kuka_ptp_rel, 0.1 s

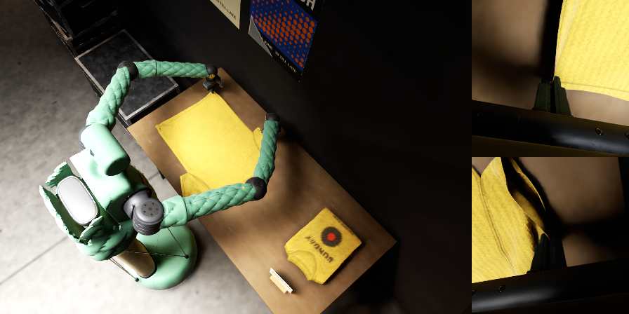R joints 70 19 -87 60 75 -77 -34, 957 -77 34, -1 0 -100, 97 -23 -1, 3. L joints 72 47 -93 73 82 -71 -61, 894 432 40, 0 0 -100, -100 -3 0, 3. Torso joints 803. Base. Camera 95 -910 2184, 26 36 -90, 78 -62 -3

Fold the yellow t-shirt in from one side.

R: PTP_REL {A1 0.81, A2 0.05, A3 -0.18, A4 0.33, A5 0.37, A6 -0.42, A7 -2.71}
R: GRIP(2.1)
L: PTP_REL {A1 0.22, A2 0.34, A3 0.10, A4 0.61, A5 0.01, A6 -0.33, A7 -0.14}
L: GRIP(1.5)
